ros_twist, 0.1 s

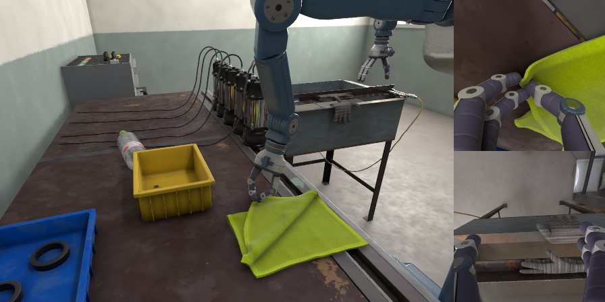R 659 -226 245, 0 0 -100, 0 100 0, 126, tips 0 -75 146, 12 74 147, -12 74 147. L 220 536 19, -10 33 -94, -82 -56 -11, 0, tips 0 4 146, 12 -19 146, -12 -5 148. Camera -442 830 511, 87 -26 -42, -29 -96 -2

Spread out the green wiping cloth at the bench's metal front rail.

right_twist: {linear: {x: 0.000, y: 0.000, z: 0.000}, angular: {x: 0.00, y: 0.00, z: 0.00}}
right_gripper: {position: 0.126}
right_thumb: {thumb_x: 0.000, thumb_y: 0.000, thumb_z: 0.000}
right_index: {index_x: 0.000, index_y: 0.000, index_z: 0.000}
right_middle: {middle_x: 0.000, middle_y: 0.000, middle_z: 0.000}
left_twist: {linear: {x: 0.000, y: 0.000, z: 0.000}, angular: {x: 0.00, y: 0.00, z: 0.00}}
left_gripper: {position: 0.000}
left_thumb: {thumb_x: 0.000, thumb_y: -0.093, thumb_z: -0.074}
left_index: {index_x: 0.000, index_y: 0.074, index_z: -0.043}
left_middle: {middle_x: 0.000, middle_y: 0.068, middle_z: -0.053}
